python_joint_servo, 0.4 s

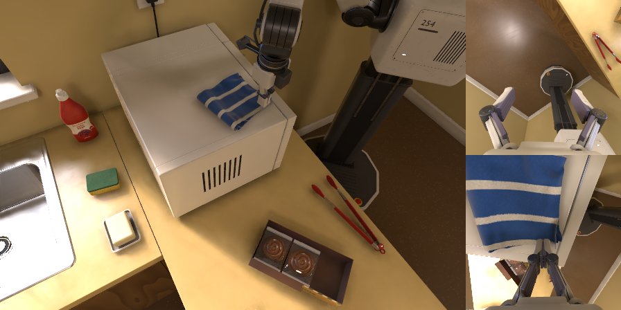R joints 156 32 94 -35 -68 123, 505 -462 312, -9 -4 -99, -86 50 6, 0. L joints 155 0 86 0 -69 0, 565 247 400, 0 0 -100, 0 -100 0, 96. Torso joints 774. Camera 1034 -418 844, -54 -12 -84, -27 96 4
right.servo_j([2.714, 0.554, 1.635, -0.608, -1.180, 2.146])
right.gripper.move(0.000)
left.servo_j([2.706, 0.000, 1.501, 0.000, -1.202, 0.000])
left.gripper.move(0.096)
torso.move(0.774)

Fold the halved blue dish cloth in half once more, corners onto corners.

right.servo_j([2.734, 0.592, 1.689, -0.604, -1.173, 2.155])
left.servo_j([2.705, 0.001, 1.500, -0.001, -1.203, 0.000])
